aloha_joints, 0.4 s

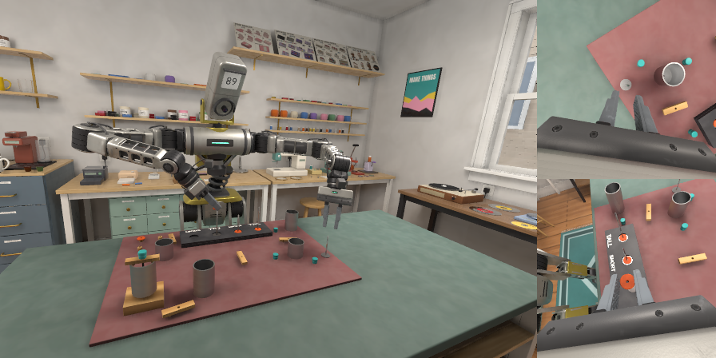R joints 97 54 -106 120 -68 42 -38, 372 -64 976, -1 67 -74, 100 1 0, 24. L joints 88 49 -92 75 -83 67 -20, 578 278 951, 25 -24 -94, -70 -72 0, 26. Torso joints 419. Base. Camera 1206 -222 1269, -90 38 -22, 38 92 6
[1.542, 0.858, -1.610, 1.307, -1.454, 1.176, -0.350, 0.23, 1.685, 0.946, -1.854, 2.099, -1.178, 0.737, -0.658, 0.22, 0.419, 0.000, 0.000, 0.000]

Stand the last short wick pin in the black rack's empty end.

[1.541, 0.858, -1.610, 1.307, -1.454, 1.175, -0.351, 0.23, 1.651, 0.931, -1.870, 2.089, -1.212, 0.702, -0.660, 0.19, 0.419, 0.000, 0.000, 0.000]
